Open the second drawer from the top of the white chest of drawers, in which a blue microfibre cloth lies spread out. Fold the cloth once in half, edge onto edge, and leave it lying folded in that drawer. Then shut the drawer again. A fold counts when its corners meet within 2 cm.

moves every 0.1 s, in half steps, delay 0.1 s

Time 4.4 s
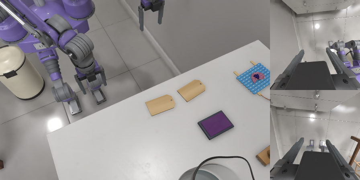C558 R453685366500600500410500456080e379570413 L514664434500600500410500456080e429557471

hold
L505506493497500499500
L517514481495500498500
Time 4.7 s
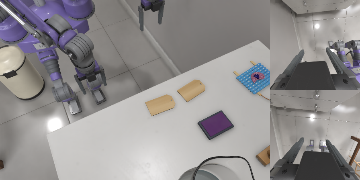C558 R453685366500600500410500456080e379570413 L514664434500600500410500456080e429557471

L533528462491500495500
L548540443488500493500
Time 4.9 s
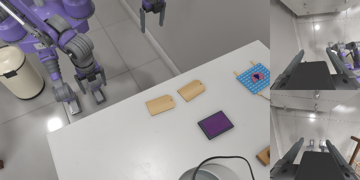C558 R453685366500600500410500456080e379570413 L517666431501600497410500456080e431557471

L556548433486500494500
L559550429483500493500
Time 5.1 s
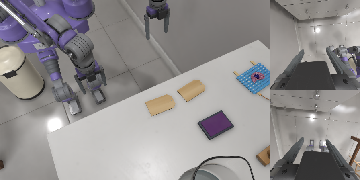C558 R453685366500600500410500456080e379570413 L522671424504600492410500456080e437558468

L560550431482500491500
L558548432483500493478
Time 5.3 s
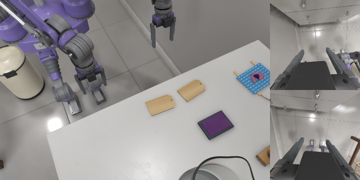C558 R453685366500600500410500456080e379570413 L529676417507599486410500456080e444561464

L560548431485500492500
L560548431484500490500
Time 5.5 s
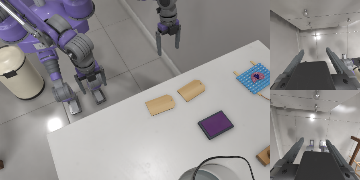C558 R453685366500600500410500456080e379570413 L535682409509598480410500456075e451564460

L557548430482500491500
L558548432483500493500
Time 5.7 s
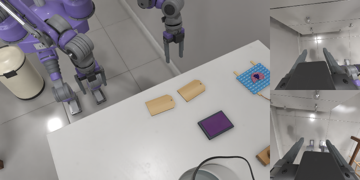C558 R453685366500600500410500456080e379570413 L542687402513596475410500456058e458569456

L558550432483500493500
L558550432483500493500
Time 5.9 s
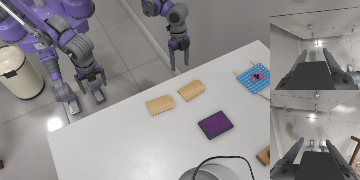C558 R453685366500600500410500456080e379570413 L548693394515594469410500456058e464574452

L553548434485500492500
L548548439488500493500
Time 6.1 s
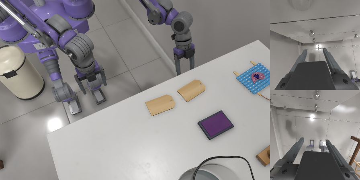C558 R453685366500600500410500456080e379570413 L555698387518591463410500456058e470580449

L540550445491500495500
L532552451495500498492
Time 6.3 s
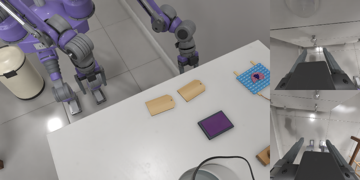C558 R453685366500600500410500456080e379570413 L560704381520589460410500456058e475586445

L524552457
L520552464499500498500
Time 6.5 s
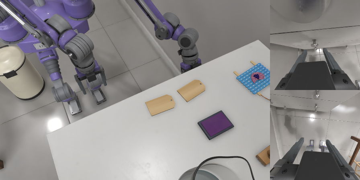C558 R453685366500600500410500456080e379570413 L563709375520589458410499456058e479593442

L515544471
L509532478
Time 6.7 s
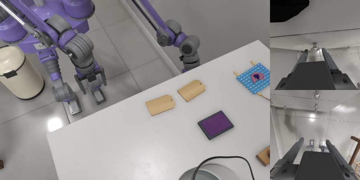C558 R453685366500600500410500456080e379570413 L565715372521588458410500456050e482599440

L505518487
L503506496
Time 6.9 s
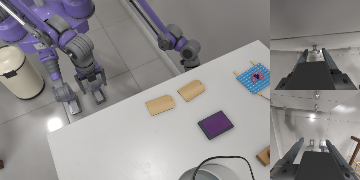C558 R453685366500600500410500456080e379570413 L566718369521588458410500456050e484602438

hold
L501498502500500500460
L500500500500500500460
